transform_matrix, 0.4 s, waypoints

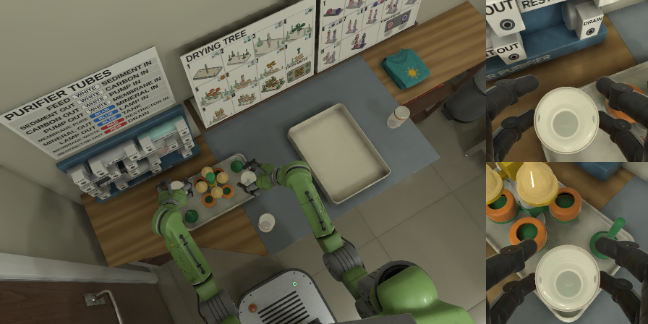R 588 -72 139, 48 48 -74, 71 -71 0, 51, tips 18 -34 147, 18 33 147, -18 34 147, -18 -34 147. L 684 168 140, 62 -25 -74, -38 -93 0, 51, tips 18 33 147, 18 -33 146, -18 -34 147, -18 34 147. Base. Camera 262 109 1397, 29 -15 -95, -47 -88 -1
right matrix: 0.522 0.709 0.475 0.588 0.525 -0.706 0.476 -0.072 0.673 0.001 -0.740 0.139; gripper: 0.051; thumb: 0.018 -0.034 0.147; index: 0.018 0.033 0.147; middle: -0.018 0.034 0.147; ring: -0.018 -0.034 0.147
left matrix: 0.687 -0.380 0.619 0.684 -0.282 -0.925 -0.254 0.168 0.669 0.000 -0.743 0.140; gripper: 0.051; thumb: 0.018 0.033 0.147; index: 0.018 -0.033 0.146; middle: -0.018 -0.034 0.147; ring: -0.018 0.034 0.147
base: 0.000 0.000 0.000

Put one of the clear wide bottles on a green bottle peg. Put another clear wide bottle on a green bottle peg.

right matrix: 0.531 0.701 0.477 0.588 0.521 -0.714 0.468 -0.072 0.668 0.000 -0.744 0.137; gripper: 0.071; thumb: 0.018 -0.044 0.147; index: 0.018 0.044 0.147; middle: -0.018 0.042 0.146; ring: -0.018 -0.042 0.146
left matrix: 0.688 -0.376 0.620 0.684 -0.281 -0.926 -0.250 0.168 0.669 -0.002 -0.744 0.139; gripper: 0.070; thumb: 0.018 0.043 0.147; index: 0.018 -0.043 0.146; middle: -0.018 -0.042 0.146; ring: -0.018 0.042 0.146
